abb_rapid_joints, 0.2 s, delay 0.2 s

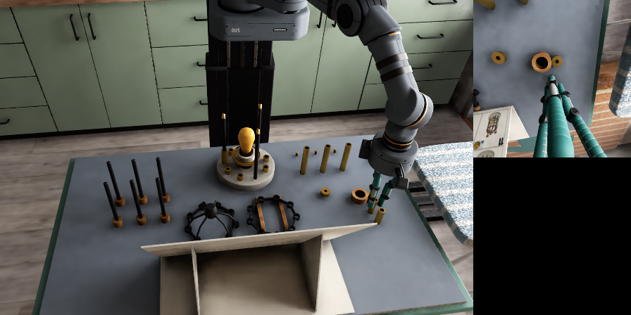R joints -51 26 79 53 -15 56 150, 601 326 56, 0 0 -100, -64 77 0, 15. Torso joints 880. Base. Camera 1279 -61 863, -72 3 -69, 3 100 1
MoveAbsJ [-50.7,26.0,78.5,53.1,-14.9,56.3,150.1], vmax, fine, tool0;
g_MoveTo 15.4;
Set_torso [880.2];
Set_base [0.0,0.0,0.0];

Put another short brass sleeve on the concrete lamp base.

MoveAbsJ [-50.9,26.1,77.9,53.6,-14.9,56.5,150.0], vmax, fine, tool0;
g_MoveTo 9.6;
